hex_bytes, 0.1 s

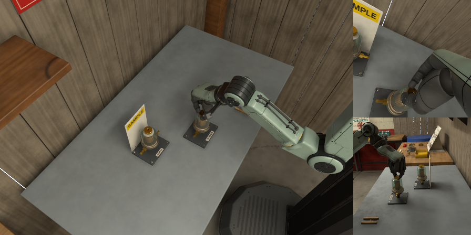R 90 833 602, -1 100 0, -56 0 83, 6, tips 26 39 147, 21 73 149, 9 54 76, -13 51 68. Camera 974, 0 82 57, 100 0 0

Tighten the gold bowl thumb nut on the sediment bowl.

800800800800800800FFF81B77A82D7E7892833800800800800800800
